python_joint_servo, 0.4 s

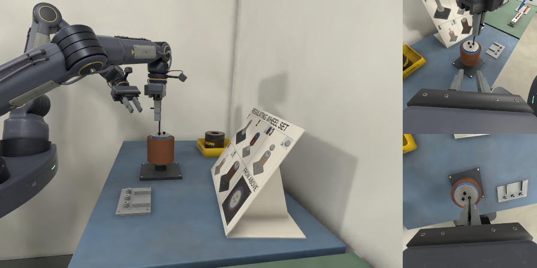R joints -13 63 52 55 -57 96 -116, 533 67 217, -1 0 -100, -15 -99 0, 4. L joints -8 8 -33 115 51 52 65, 445 222 223, 45 -65 -61, -82 -57 0, 30. Torso joints 512. Base. Camera 520 -819 363, 19 96 -23, 98 -19 4
right.servo_j([-0.234, 1.104, 0.910, 0.953, -0.997, 1.670, -2.032])
right.gripper.move(0.004)
left.servo_j([-0.146, 0.147, -0.577, 2.016, 0.885, 0.912, 1.133])
left.gripper.move(0.030)
torso.move(0.512)
base.move(0.000, 0.000, 0.000)

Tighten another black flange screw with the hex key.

right.servo_j([-0.287, 1.078, 0.782, 0.928, -0.909, 1.631, -1.119])
right.gripper.move(0.000)
left.servo_j([-0.148, 0.144, -0.577, 2.014, 0.881, 0.912, 1.138])
torso.move(0.511)
